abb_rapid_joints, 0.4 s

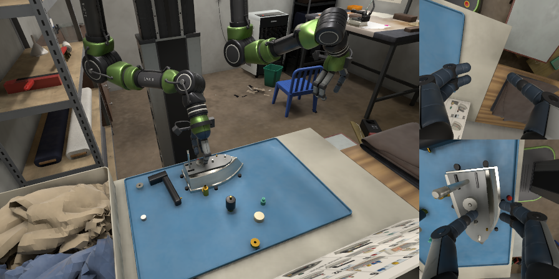R joints -44 -16 110 -29 -66 -130, 349 -30 880, 0 0 -100, -100 1 0, 37, tips 0 -28 146, 12 26 147, -12 25 146. L joints 23 -3 121 -41 -105 -116, 380 422 1018, 0 0 -100, -20 98 0, 60, tips 0 39 137, 12 -38 138, -12 -38 138. Torso joints 749. Base. Camera 975 -219 1419, -76 26 -59, 36 93 -4
T_ROB_R: MoveAbsJ [-43.7,-16.3,109.9,-29.1,-65.6,-130.3], vmax, fine, tool0;
T_ROB_R: g_MoveTo 36.9;
T_ROB_R: Set_thumb [0.0,-28.5,145.7];
T_ROB_R: Set_index [11.5,25.6,146.8];
T_ROB_R: Set_middle [-11.5,25.5,146.2];
T_ROB_L: MoveAbsJ [22.7,-2.7,120.8,-40.6,-104.6,-116.5], vmax, fine, tool0;
T_ROB_L: g_MoveTo 59.8;
T_ROB_L: Set_thumb [0.0,39.1,136.7];
T_ROB_L: Set_index [11.5,-37.9,138.0];
T_ROB_L: Set_middle [-11.5,-37.9,138.0];
Set_torso [749.0];
Set_base [0.0,0.0,0.0];

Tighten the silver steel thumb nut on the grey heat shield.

T_ROB_R: MoveAbsJ [-43.8,-15.9,109.7,-29.5,-65.9,-129.9], vmax, fine, tool0;
T_ROB_R: g_MoveTo 38.9;
T_ROB_R: Set_thumb [0.0,-29.4,146.0];
T_ROB_R: Set_index [11.5,26.4,146.6];
T_ROB_R: Set_middle [-11.5,25.6,146.1];
T_ROB_L: g_MoveTo 59.6;
T_ROB_L: Set_thumb [0.0,39.2,136.8];
T_ROB_L: Set_index [11.5,-37.3,137.6];
T_ROB_L: Set_middle [-11.5,-37.3,137.7];
